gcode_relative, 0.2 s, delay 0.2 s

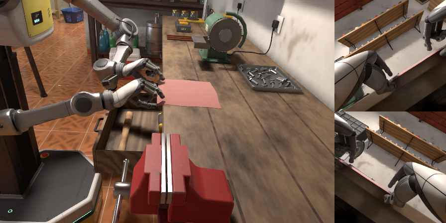R 562 -219 223, 84 18 -50, 49 11 86, 12, tips 15 31 134, 17 71 136, 7 47 80, -11 43 72. L 564 -55 222, 85 -18 -50, -49 10 -86, 8, tips 16 -34 134, 17 -71 136, 6 -47 80, -11 -44 71. Camera 555 -962 613, 5 86 -50, 100 -2 7

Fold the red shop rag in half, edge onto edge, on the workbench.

T1 G91 G1 X-0.2 Y-0.4 Z-0.2 A0.0 B0.0 C0.0 S2.1
T1 M100 (thumb) -0.5 3.0 0.0
T1 M100 (index) 0.1 -3.7 0.1
T2 G91 G1 X0.0 Y0.0 Z0.0 A0.0 B0.0 C0.0 S0.0
T2 M100 (thumb) 1.2 -6.2 -2.0
T2 M100 (index) 1.1 4.0 -1.9
T2 M100 (middle) 0.1 0.6 -2.1
T2 M100 (ring) 0.0 0.0 -1.1
